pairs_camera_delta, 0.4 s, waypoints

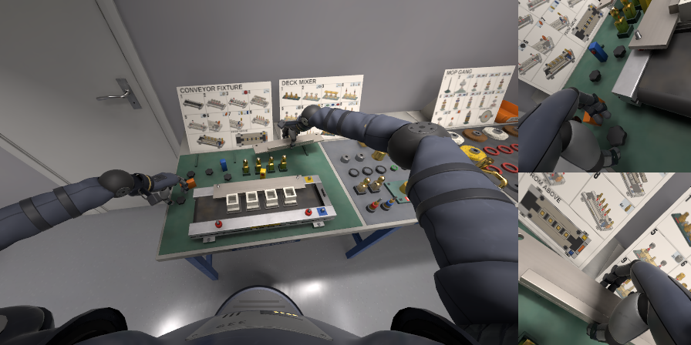R 138 -142 798, 0 64 77, -27 -74 61, 53, tips 16 13 125, 24 81 125, 6 81 125, -10 40 59, -21 40 54. L -304 89 649, 0 64 77, -48 67 -56, 44, tips 15 -17 124, 24 -76 125, 6 -76 125, -10 -40 66, -22 -39 59. Base. Head 0 50. Camera 602, 0 -64 -77

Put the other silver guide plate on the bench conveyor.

R: position x=-16 y=+1 z=-72 rotation rx=-0.2 ry=-14.9 rz=-17.6 grip=-15 thumb thumb_x=+3 thumb_y=+39 thumb_z=-11 index index_x=-2 index_y=-21 index_z=-3 middle middle_x=-1 middle_y=-21 middle_z=-5 ring ring_x=-1 ring_y=+2 ring_z=-3 little little_x=-1 little_y=+1 little_z=-3 | L: position x=+0 y=+0 z=-1 rotation rx=+0.1 ry=+0.0 rz=+0.0 grip=+1 thumb thumb_x=+0 thumb_y=-1 thumb_z=+0 index index_x=+0 index_y=+0 index_z=+0 middle middle_x=+0 middle_y=+0 middle_z=+0 ring ring_x=+0 ring_y=+0 ring_z=+0 little little_x=+0 little_y=+0 little_z=+0 | base forward=+0 left=+0 turn_left=+0.0
